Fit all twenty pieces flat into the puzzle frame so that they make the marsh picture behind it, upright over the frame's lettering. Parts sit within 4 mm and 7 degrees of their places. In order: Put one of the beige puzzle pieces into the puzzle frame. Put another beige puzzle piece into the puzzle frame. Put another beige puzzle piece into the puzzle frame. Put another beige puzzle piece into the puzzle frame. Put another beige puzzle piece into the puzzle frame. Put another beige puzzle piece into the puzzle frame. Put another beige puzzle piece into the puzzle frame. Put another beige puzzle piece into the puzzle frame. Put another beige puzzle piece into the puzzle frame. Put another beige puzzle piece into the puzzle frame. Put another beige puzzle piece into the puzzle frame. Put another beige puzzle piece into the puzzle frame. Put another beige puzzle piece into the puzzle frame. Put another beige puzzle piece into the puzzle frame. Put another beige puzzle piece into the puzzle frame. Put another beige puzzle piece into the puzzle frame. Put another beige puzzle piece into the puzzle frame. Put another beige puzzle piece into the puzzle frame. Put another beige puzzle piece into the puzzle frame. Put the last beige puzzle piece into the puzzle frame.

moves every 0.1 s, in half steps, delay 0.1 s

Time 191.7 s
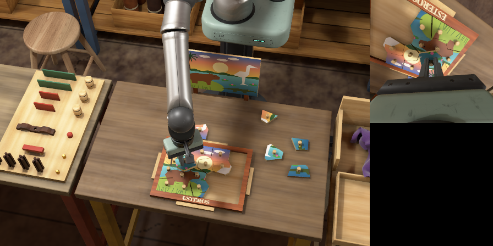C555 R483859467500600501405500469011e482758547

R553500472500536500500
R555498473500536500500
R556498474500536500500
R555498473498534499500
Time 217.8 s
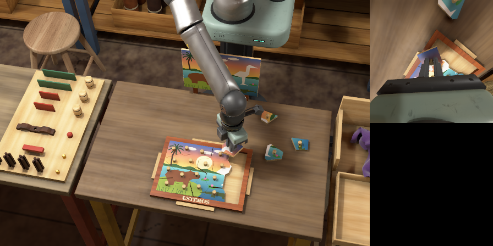C555 R517859480499600500551500414011e481755550

R514500482500452500500
R515502480500452500500
R513506484500458500500
R512512488500466500500
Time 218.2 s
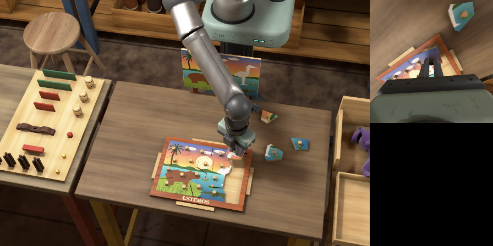C555 R520860475500600499578500438011e481760547

R508520492500478500500e498524490
R503526497500490500500e497522492
R500524500e498516495
R502518501
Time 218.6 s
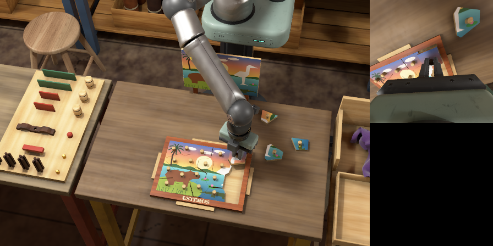C555 R522864474500600499586500450011e481765544

R501510503
R499506502
R498502499
hold
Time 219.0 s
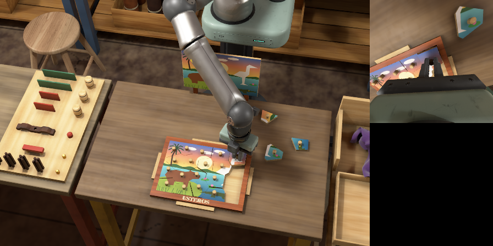C555 R522866474500600499586500450011e481766544

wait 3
R499502502
R499504502500498500500
R500502500
hold
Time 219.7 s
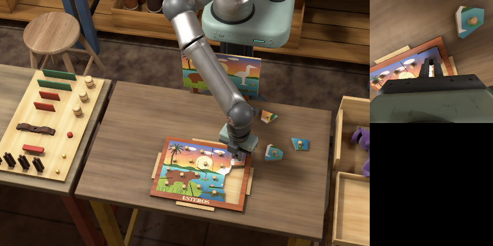C555 R522867474500600499587500450011e481766544

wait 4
R502502501
hold
R502500501
R502500501
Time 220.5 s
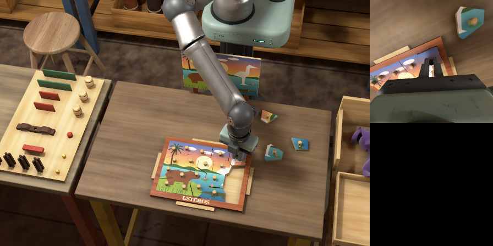C555 R522867474500600499587500450011e481766544

hold
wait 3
R501502503
R500504500
R501504498
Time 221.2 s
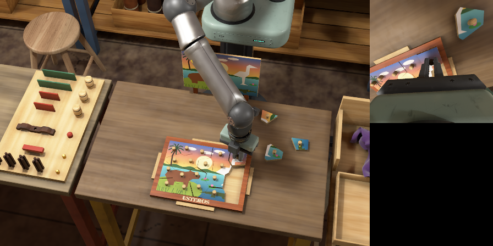C555 R522867475500600499587500450011e481766544

hold
R500500500
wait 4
R503502499
R501504498
R500506500
